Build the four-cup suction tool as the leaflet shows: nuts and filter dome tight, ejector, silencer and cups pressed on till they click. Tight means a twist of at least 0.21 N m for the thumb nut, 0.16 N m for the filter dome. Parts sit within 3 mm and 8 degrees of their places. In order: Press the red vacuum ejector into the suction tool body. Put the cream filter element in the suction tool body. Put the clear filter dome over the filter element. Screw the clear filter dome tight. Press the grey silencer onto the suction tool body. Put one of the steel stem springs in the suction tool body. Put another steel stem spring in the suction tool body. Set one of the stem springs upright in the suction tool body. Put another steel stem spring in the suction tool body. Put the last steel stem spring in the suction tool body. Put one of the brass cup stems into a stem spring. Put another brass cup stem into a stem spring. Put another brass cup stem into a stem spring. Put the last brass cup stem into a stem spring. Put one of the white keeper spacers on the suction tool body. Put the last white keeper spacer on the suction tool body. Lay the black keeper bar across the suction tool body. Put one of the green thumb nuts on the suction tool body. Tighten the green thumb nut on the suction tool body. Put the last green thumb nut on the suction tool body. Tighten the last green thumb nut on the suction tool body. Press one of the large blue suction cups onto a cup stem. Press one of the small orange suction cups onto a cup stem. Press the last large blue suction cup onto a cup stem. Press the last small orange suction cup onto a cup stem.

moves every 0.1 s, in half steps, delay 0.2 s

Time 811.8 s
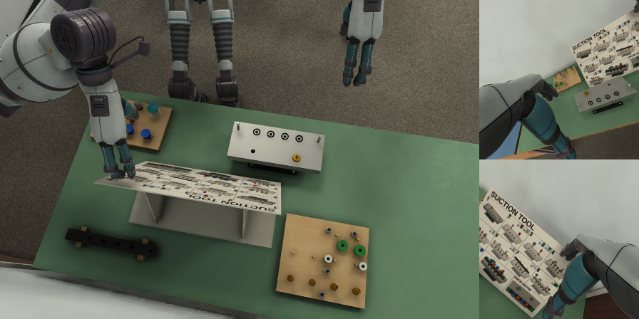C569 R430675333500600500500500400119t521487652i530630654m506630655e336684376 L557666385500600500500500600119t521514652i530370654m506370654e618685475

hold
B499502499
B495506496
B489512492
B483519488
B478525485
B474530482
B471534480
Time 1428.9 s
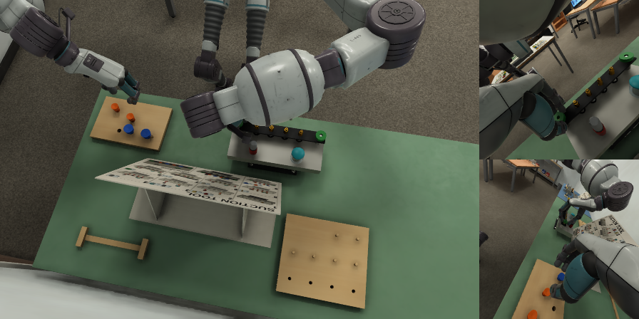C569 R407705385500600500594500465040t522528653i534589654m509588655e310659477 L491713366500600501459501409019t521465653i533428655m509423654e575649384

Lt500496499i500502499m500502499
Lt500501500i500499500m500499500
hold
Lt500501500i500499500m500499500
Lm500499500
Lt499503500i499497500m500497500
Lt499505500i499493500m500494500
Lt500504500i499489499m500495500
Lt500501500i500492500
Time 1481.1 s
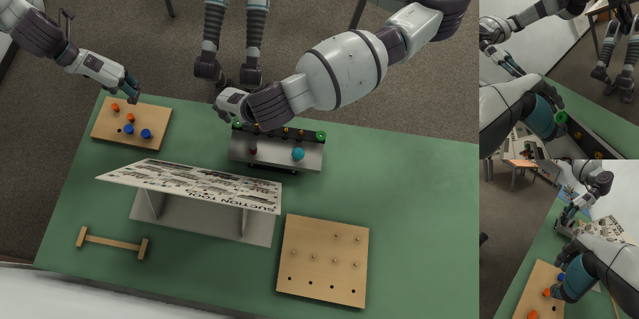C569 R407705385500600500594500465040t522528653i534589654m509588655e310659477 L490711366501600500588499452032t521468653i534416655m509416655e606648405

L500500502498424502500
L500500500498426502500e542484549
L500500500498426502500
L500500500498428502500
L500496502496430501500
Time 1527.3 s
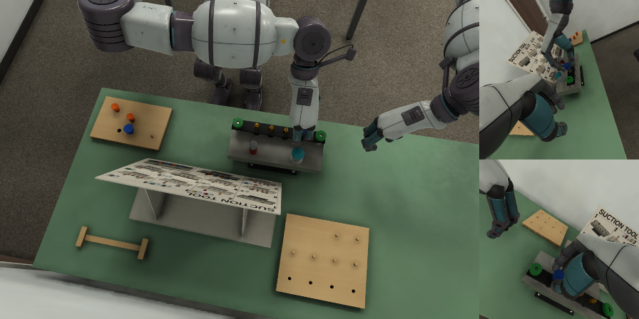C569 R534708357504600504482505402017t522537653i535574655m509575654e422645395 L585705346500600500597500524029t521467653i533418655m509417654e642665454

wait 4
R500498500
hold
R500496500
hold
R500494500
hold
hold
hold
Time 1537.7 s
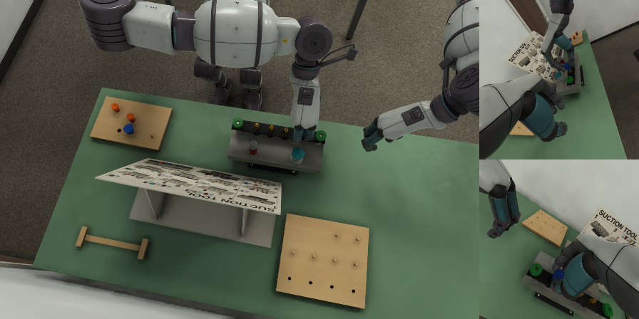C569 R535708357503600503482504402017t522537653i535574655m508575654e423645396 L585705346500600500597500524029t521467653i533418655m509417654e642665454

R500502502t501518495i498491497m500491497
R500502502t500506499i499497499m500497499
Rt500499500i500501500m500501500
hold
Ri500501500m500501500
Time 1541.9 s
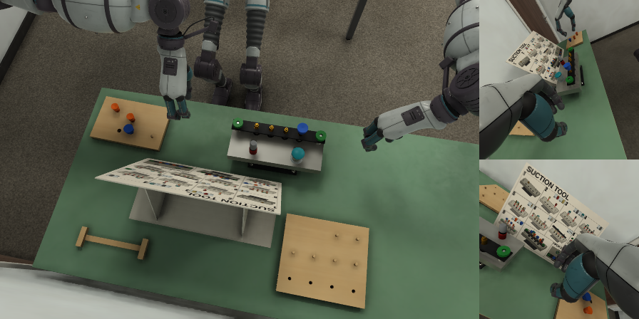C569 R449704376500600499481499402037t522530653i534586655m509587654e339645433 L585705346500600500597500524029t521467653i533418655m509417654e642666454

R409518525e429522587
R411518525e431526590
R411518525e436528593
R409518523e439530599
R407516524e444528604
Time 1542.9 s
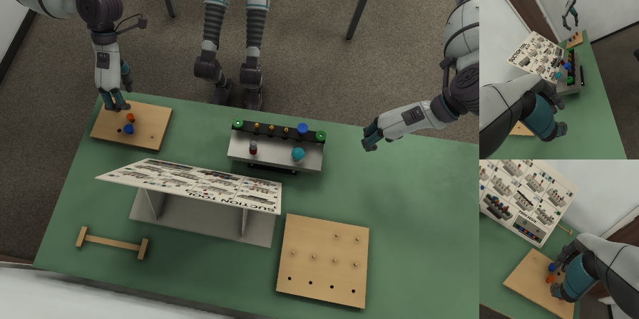C569 R403713388500600499481500402037t522530653i534586655m509587654e310659480 L584705346500600500597500524029t521467653i533418655m509417654e642665454

R478518504
R484518503
R484520503
R486520503
R486522503
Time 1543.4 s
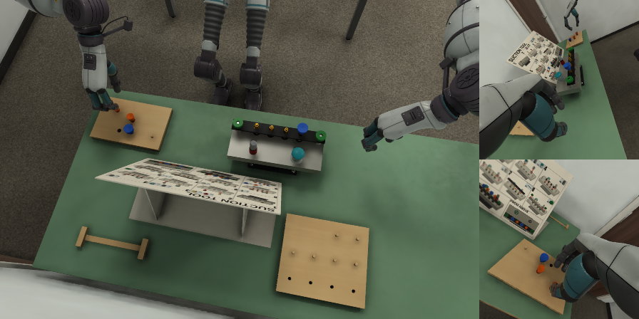C569 R395718390500600500481500402037t522530653i534586655m509587654e307663487 L585705346500600500597500524029t521467653i533418655m509417654e642665454

R488522502
R488522502
R491520504
R491520504
R491520504
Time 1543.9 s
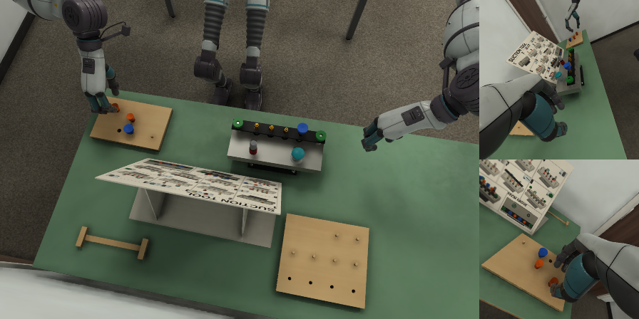C569 R392723391500600500481500402037t522530653i534586655m509587654e307665491 L585705346500600500597500524029t521467653i533418655m509417654e642665454

hold
R498504500
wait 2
R502504498
R502506498
R502510498
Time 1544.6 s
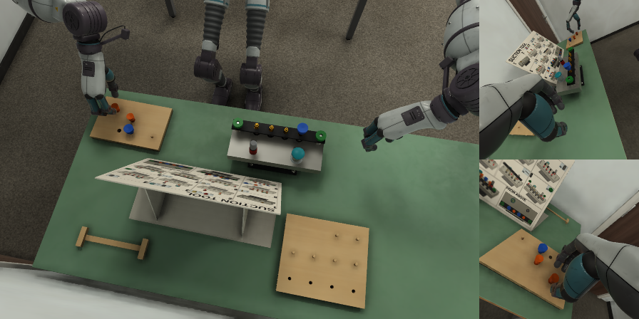C569 R391726391500600499481499402037t522530653i534586655m509587654e306667492 L585705346500600500597500524029t521467653i533418655m509417654e642665454

R502512500
R502514500
R500516500
R500514498
R500514500e500494498
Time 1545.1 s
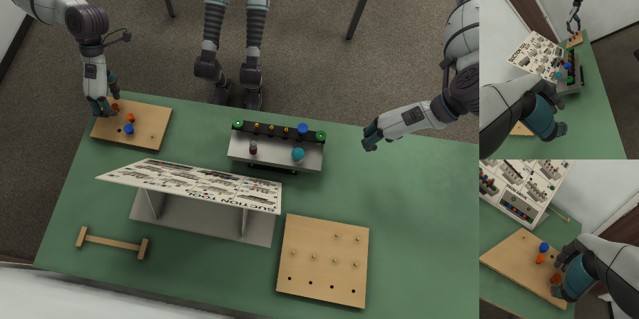C569 R391729391500600499481500402037t522530653i534586655m509587654e306668491 L585705346500600500597500524029t521467653i533418655m509417654e642665454

R500510500e502494498
R500508500
L500496500
R500506500
R500502500
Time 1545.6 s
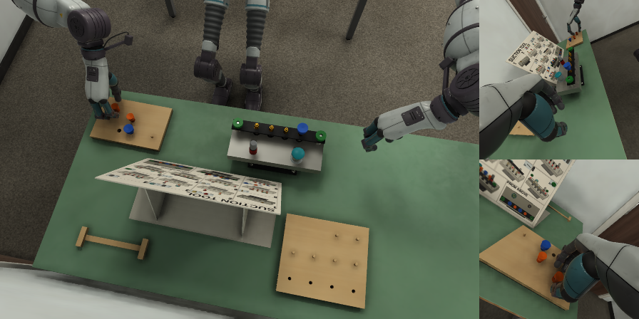C569 R391732391500600500481500402037t522530653i534586655m509587654e306667491 L585705346500600500597500524029t521467653i533418655m509417654e642665454

Rt500503500i499495499m500497500
Rt500504500i499494499m500495500
Ri500494500
Rt500503500m500495500
Rt500503500i500496500m500495500
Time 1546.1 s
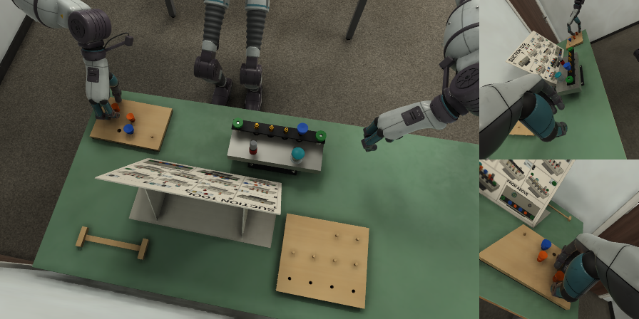C569 R391732391500600499481499402030t522533653i533582654m509583654e306667491 L585705346500600500597500524029t521467653i533418655m509417654e642665454

Rt500503500i500495500m500495500
Rt500504500i500495500m500495500
Rt500504500i500495500m500495500
Rt499504500i500495500m500495500
Rt499504500i500495500m500495500
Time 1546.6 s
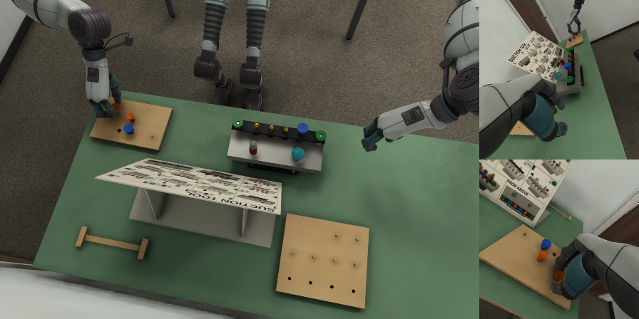C569 R391732391500600499481499402018t522537653i534575655m509576654e306667491 L585705346500600500597500524029t521467653i533418655m509417654e642665454

Rt499499500i500495500m500501500
Rt500499500
Rt500506498i499498499m499496498
Rt501512497i499497498m499494498
Rt501509498i499499499m500495499
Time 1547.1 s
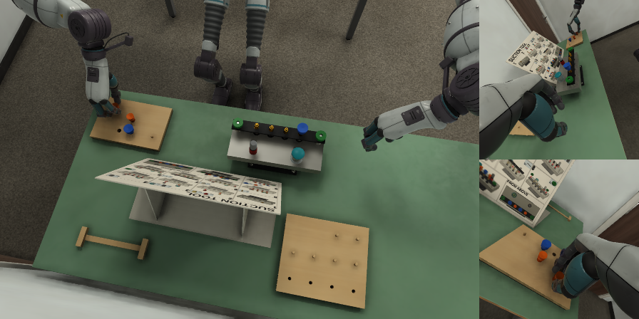C569 R391732391500600499481499402015t521537653i534570655m509575655e306667491 L585705346500600500597500524029t521467653i533418655m509417654e642665454

Rt501509498i499498499
Rt501510498i499497499m500494498
hold
Rt500509498
hold
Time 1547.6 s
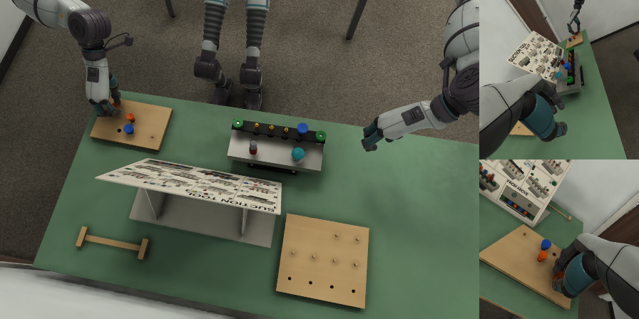C569 R391732391500600499481499402012t522540653i533570654m509574655e306667491 L585705346500600500597500524029t521467653i533418655m509417654e642665454

hold
R500492498
R500486498
R502480498
R502478500
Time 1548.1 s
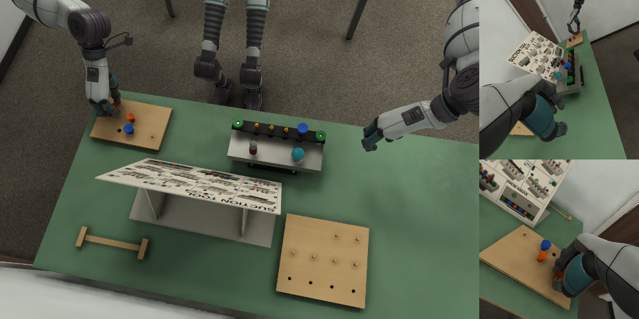C569 R391731390500600499481499402012t522540653i533570654m509574655e306667491 L585705346500600500597500524029t521467653i533418655m509417654e642665454

R506464497
R509452494
R522438488
R536436485
R556446481t499510497m499493497e520462431 Le500502500
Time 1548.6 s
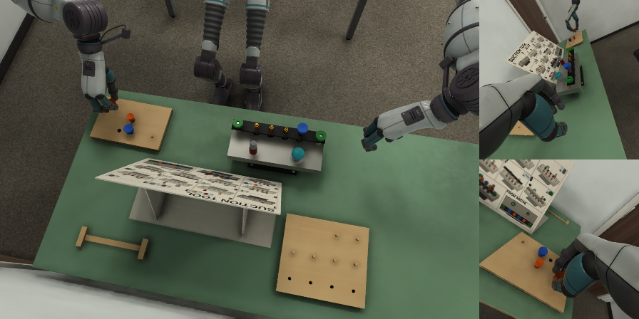C569 R393721389500600499481499402012t522540653i533570654m509574655e307664489 L584705346500600500597500524029t521467653i533418655m509417654e642665454

R572464482t499509497e529462415
R582476481e533466406
R581480479e537474406
R581480477t500511497i500496499e541472407
R581480477502498500500t500512497i499495499m500492497e550470407
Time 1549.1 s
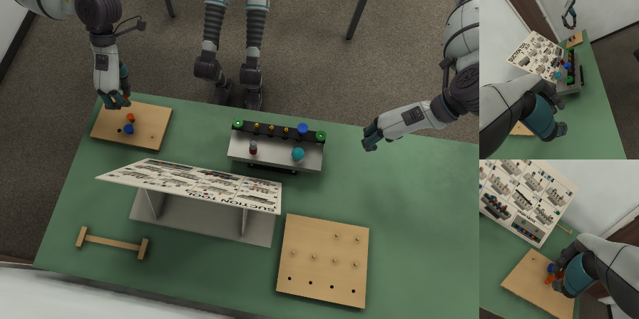C569 R410711385500600499481499402011t522540653i533570654m509573655e314656468 L585705346500600500597500524029t521467653i533418655m509417654e642666454

R583484478t500513496i499495498m500492496e550470411
R583484476500500500500e553474415
R583480476t499511497i499497498e558472418
R581484479t499509497i500498499m499493497e562476419 Le500500502
R583480478t499510497i500497499e565476423
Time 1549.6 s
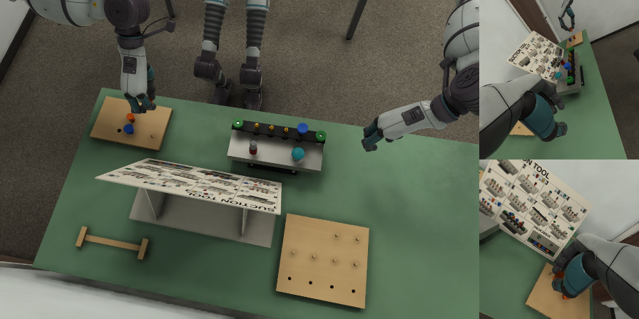C569 R431707379500600500481500402011t522541653i533570654m509573654e327649446 L585705346500600500597500524029t521467653i533418655m509417654e642667454

R584482480t499509498e566478427
R581486479e569478432
R583482476t500511497m500492497e571476436
R585484476t500512497i499497499e574480437
R587482477e576480441
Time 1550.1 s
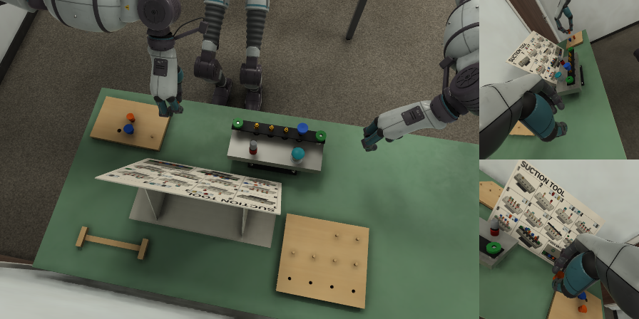C569 R452703373500600500481500402011t521540653i534569654m508573654e344643428 L585705346500600500597500524029t521467653i533418655m509417654e642666454

R586488480t500513496i499496499m500491496e577484445
R586492482e578486449
R584492482e579488453
R585496484e579492455
R585500486e580492459
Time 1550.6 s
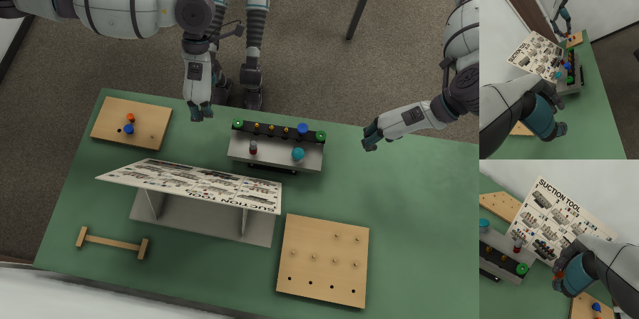C569 R473699368500600500481500402010t521541653i534569654m509574655e364639414 L585705346500600500597500524029t521467653i533418655m509417654e642666454

R587502488
R587504488
R585502486
R585502484e580496473
R585500484e581494477
